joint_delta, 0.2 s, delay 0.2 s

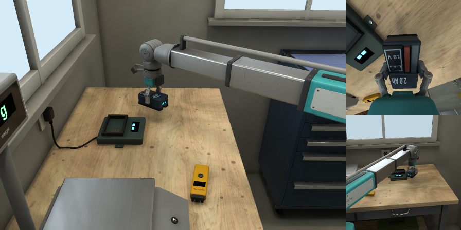R joints 36 198 190 0 -90 -1, 755 -507 90, 0 0 -100, -57 -82 0, 55. Torso joints 686. Camera 689 529 629, -1 -86 -51, -100 0 1

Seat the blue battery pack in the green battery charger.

R466510511504500721490
